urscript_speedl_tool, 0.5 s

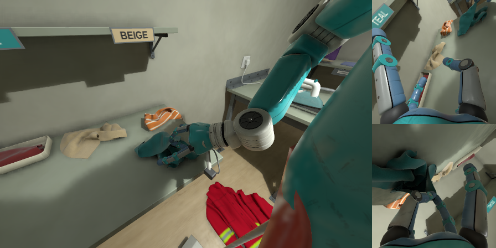R -38 267 257, -83 47 30, -44 -88 15, 0, tips 0 -4 121, 75 0 122, 0 4 120, -75 0 122. L -398 163 49, 26 31 91, 96 0 -27, 50, tips 0 32 123, 96 0 108, 0 -31 124, -96 0 109. Base. Head -45 38. Camera 1141, 0 62 79, 100 0 0

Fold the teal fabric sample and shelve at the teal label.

speedl(in_tool([-0.001, 0.090, -0.046, 0.00, 0.00, 0.00]), a=5) # right
rq_move(255) # right
set_thumb([0.000, 0.000, 0.000]) # right
set_index([0.000, 0.000, 0.000]) # right
set_middle([0.000, 0.000, 0.000]) # right
set_ring([0.000, 0.000, 0.000]) # right
speedl(in_tool([0.095, 0.000, -0.032, 0.00, 0.00, 0.00]), a=5) # left
rq_move(154) # left
set_thumb([0.000, 0.000, 0.000]) # left
set_index([0.000, 0.000, 0.000]) # left
set_middle([0.000, 0.000, 0.000]) # left
set_ring([0.000, 0.000, 0.000]) # left
set_base([0.000, 0.000, 0.000])
set_head([0.00, 0.00])
